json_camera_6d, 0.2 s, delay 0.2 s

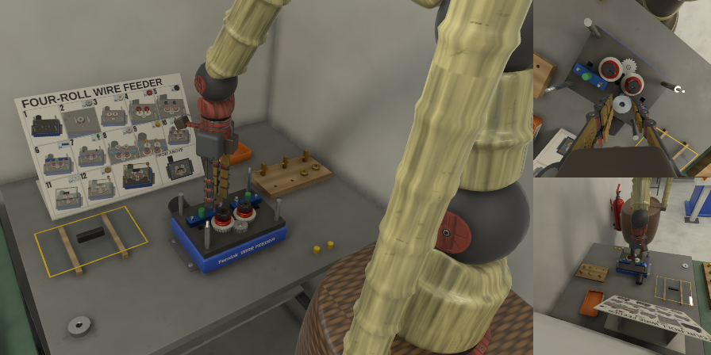R -121 39 981, -8 82 57, -31 52 -79, 37. Base. Camera 726, 8 -82 -57
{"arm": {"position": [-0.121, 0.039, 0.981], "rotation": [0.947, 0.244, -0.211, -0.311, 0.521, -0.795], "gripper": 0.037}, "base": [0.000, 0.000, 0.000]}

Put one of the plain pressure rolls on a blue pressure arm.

{"arm": {"position": [-0.121, 0.046, 0.986], "rotation": [0.947, 0.244, -0.211, -0.311, 0.522, -0.794], "gripper": 0.030}, "base": [0.000, 0.000, 0.000]}
